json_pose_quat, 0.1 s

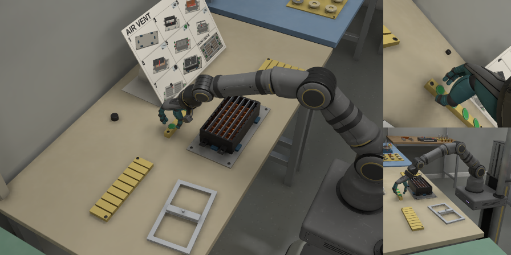R 665 79 900, 4 0 -100, 100 -1 4, 35, tips 12 16 104, 20 63 105, 5 63 105. Base. Camera 75 924 1922, 36 -60 -71, -86 -50 -2
{"arm": {"position": [0.665, 0.079, 0.900], "rotation": [0.014, 0.709, 0.704, 0.015], "gripper": 0.035, "thumb": [0.012, 0.016, 0.104], "index": [0.020, 0.063, 0.105], "middle": [0.005, 0.063, 0.105]}, "base": [0.000, 0.000, 0.000]}

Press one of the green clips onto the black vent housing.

{"arm": {"position": [0.665, 0.078, 0.892], "rotation": [0.015, 0.710, 0.704, 0.016], "middle": [0.005, 0.064, 0.105]}}
